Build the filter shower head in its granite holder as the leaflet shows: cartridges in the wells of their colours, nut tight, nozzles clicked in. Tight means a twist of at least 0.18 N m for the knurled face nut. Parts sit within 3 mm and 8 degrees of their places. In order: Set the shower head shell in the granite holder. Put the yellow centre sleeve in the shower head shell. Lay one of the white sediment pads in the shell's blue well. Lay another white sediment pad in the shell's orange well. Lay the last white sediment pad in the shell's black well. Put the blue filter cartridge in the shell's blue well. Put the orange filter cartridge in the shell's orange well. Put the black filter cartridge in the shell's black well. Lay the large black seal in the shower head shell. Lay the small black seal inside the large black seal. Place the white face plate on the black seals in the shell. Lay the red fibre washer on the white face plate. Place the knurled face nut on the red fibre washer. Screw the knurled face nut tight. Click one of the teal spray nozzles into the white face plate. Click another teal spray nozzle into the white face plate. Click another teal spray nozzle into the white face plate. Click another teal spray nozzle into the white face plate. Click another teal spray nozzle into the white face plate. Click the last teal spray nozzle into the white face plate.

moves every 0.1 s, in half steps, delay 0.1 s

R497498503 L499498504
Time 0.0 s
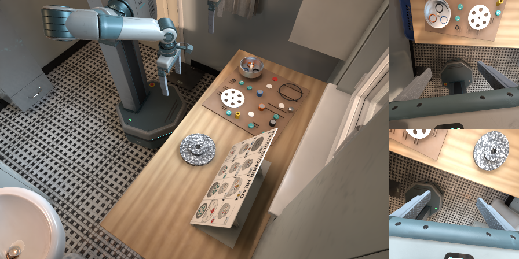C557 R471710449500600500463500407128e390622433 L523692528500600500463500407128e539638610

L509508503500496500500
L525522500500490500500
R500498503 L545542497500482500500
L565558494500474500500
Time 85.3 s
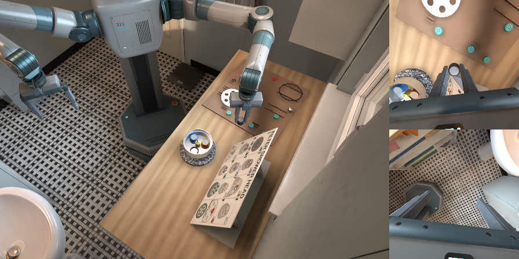C557 R357710410500600500406500466128e291622461 L546742418500600500600500496030e570669501

L389468453500532500500
L390468449500530500500
L392468445499530501500
L395468442499528501500
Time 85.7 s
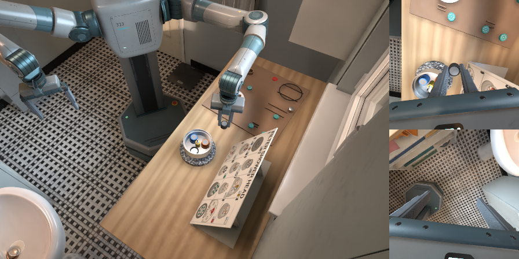C557 R357710410500600500406500466128e291622461 L526737409500600500597500477030e561667489

L397470439499526501500
L399476435500524500500e414486422
L402490435500522500500
L412516439499518499500
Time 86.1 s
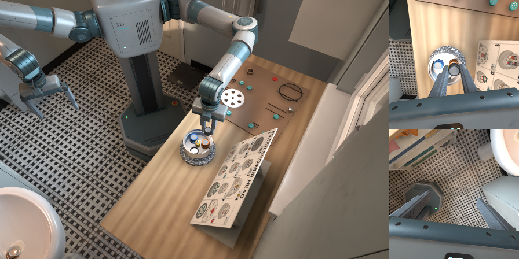C557 R357710410500600500406500466128e291622461 L508732397500600501592501462030e548664475

L426542450497514500500
L453556468497512500500
L476554485
L491538497499506501500
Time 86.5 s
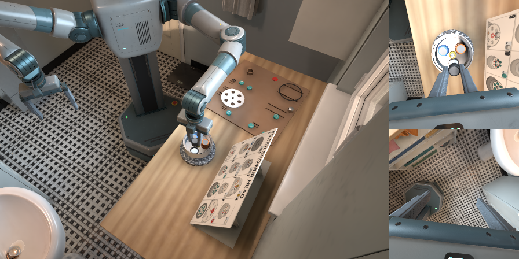C557 R356711410500600500406500466128e291622461 L496740389500600501589500454030e536667464

L499522501
hold
hold
hold
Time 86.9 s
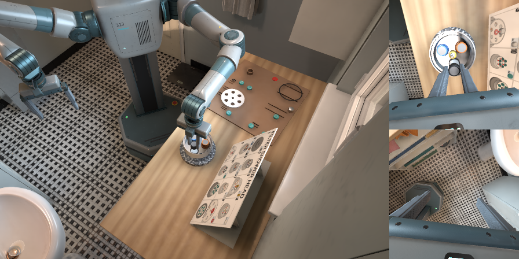C557 R356710410500600500406500466128e291622461 L495744388500600500588500452030e535670464

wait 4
L501498504
hold
hold
hold
L501510504
L501526504499500499500
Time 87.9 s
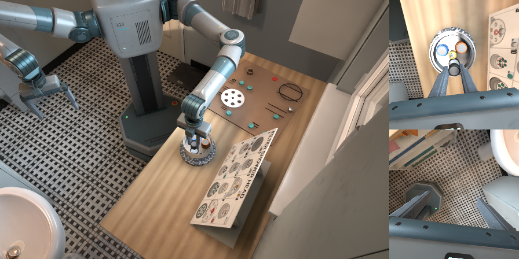C557 R356710410500600500406500466128e291622461 L495744388500600500588500452030e535670464

L501540504
L501546504
L501540504
L500530503
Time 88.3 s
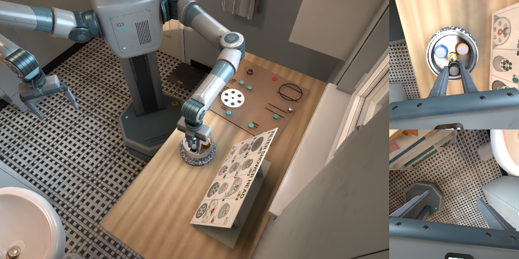C557 R356710410500600500406500466128e291622461 L495751389500600500588500452030e535674464

hold
L500506503
hold
hold
L503500503500500500514
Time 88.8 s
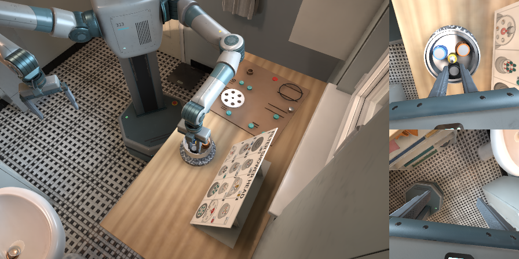C557 R356710410500600500406500466128e291622461 L495754388500600500588499452030e535676463

L503500503500500500507
hold
L500498503
L500484503
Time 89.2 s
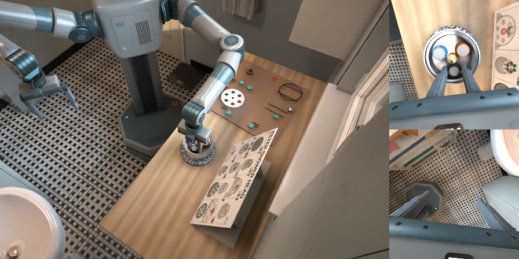C557 R356711410500600500406500466128e291622461 L495754388500600500588500452037e535676463

L500460503
L504430507
L513406513
L536408532
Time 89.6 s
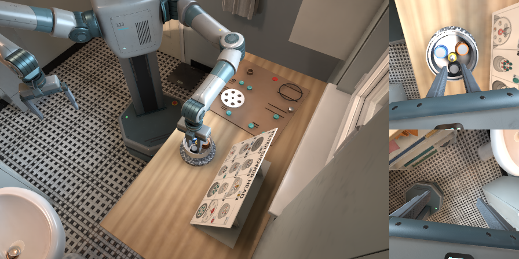C557 R356710410500600500406500466128e291622461 L495749389500600500588500452037e536673464

L563436559
L586470581
L597496589e589496578
L600510592e587502585
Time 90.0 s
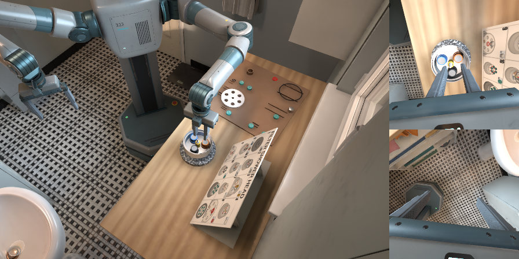C557 R356711410500600500406500466128e291622461 L504736397501600499588499452037e546666472

L602516591e582506588
L602516591501500501540
L603518589503500500540
L603518589503500500525
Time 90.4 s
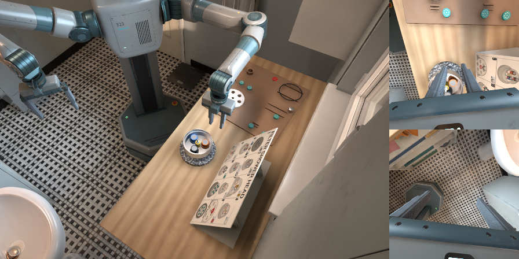C557 R356710410500600500406500466128e291622461 L522739413500600499588499452055e561667489

L603518586
L604518585
L606518584
L607518582e541516596
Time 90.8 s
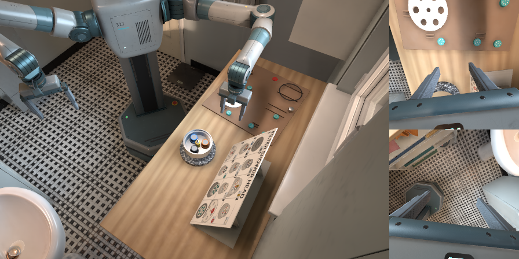C557 R357710410500600500406500466128e291622461 L541742428500600500588500452080e573670507

L607518579e534512592
L608518578e529514593
L610518576e524514587
L610518576e519514583
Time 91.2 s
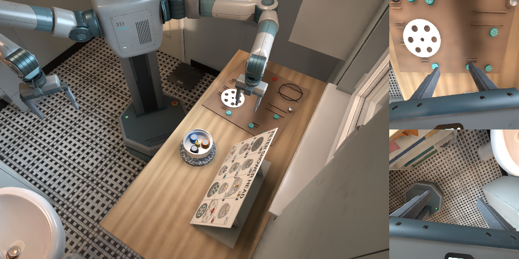C557 R357710410500600500406500466128e291622460 L560746442500600500588500452080e580673525

L611518575
L611518572
L613518571
L613516568
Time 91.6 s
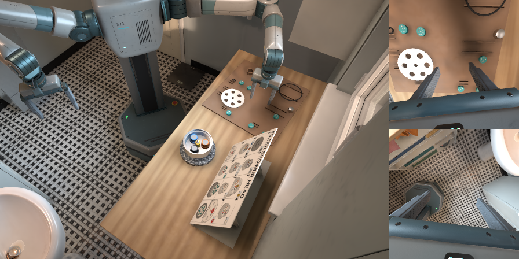C557 R357710410500600500406500466128e291622460 L580749455500600500588500452080e583675540

L613516568
L613518568
L614518567
L614520564e499506524
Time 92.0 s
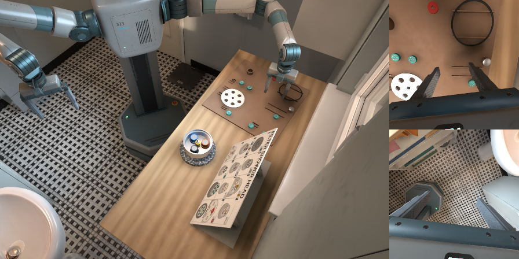C557 R357710410500600500406500466128e291622460 L601753467500600500588500452080e584678551

L611520561e500506514
L598522554e499502504
L575526543
L548522528
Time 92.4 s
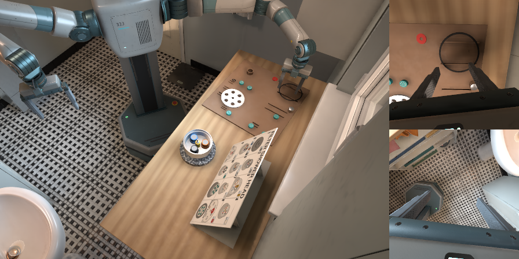C557 R357710410500600500406500466128e291622460 L621757478499600500588501452080e584679554

L523512514
hold
hold
hold
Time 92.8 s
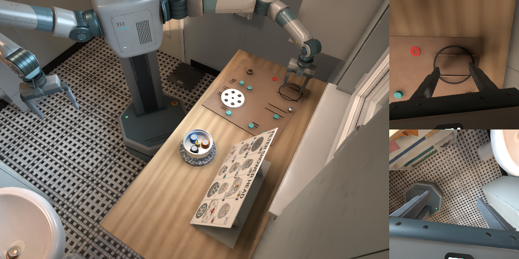C557 R357710410500600500406500466128e291622460 L627760482500600500588500452080e584680554

hold
hold
L497498500
L496498499
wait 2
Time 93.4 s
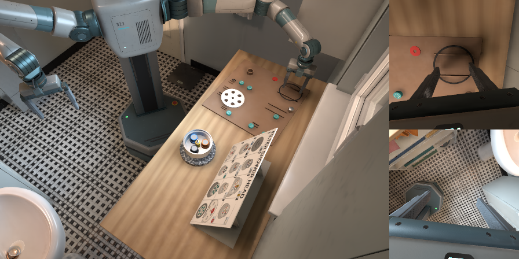C557 R357710410500600500406500466128e291622460 L627760481500600500588500452080e584680554

L496496501
hold
hold
L499506501499498501500
L499514504
